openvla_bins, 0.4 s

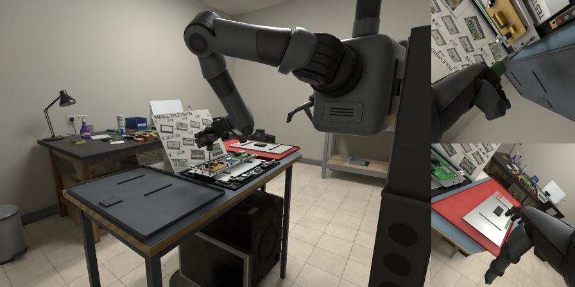R 506 -123 1379, 1 98 22, -83 -11 54, 96, tips 17 -26 116, 31 121 114, 6 122 115, -20 122 111. L -87 6 909, -85 37 -38, 31 -23 -92, 0, tips 23 -35 94, 25 -44 67, 6 -39 65, -13 -36 58. Base. Camera 370, -1 -98 -22

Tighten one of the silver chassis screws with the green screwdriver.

128 128 128 128 128 128 255 128 128 128 128 128 128 128 128 128 128 128 128 124 125 143 129 186 141 0 128 128 128 128 128 128 128 128 128 128 128 128 128 128 128
